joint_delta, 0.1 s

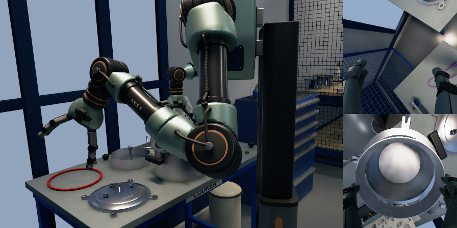R joints -30 63 135 51 -85 11, 280 -342 222, 0 1 -100, 88 47 0, 126, tips 0 -86 138, 12 85 139, -12 85 140. L joints -12 30 142 19 -90 23, 434 284 320, 58 0 -81, -81 0 -58, 126, tips 0 75 145, 12 -74 147, -12 -74 147. Torso joints 943. Base. Camera -15 954 556, 24 -95 -20, -97 -23 -4

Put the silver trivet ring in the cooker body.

R502480494488491486500t500524510i500483507m500483507 L499502500501501502500 B500500500
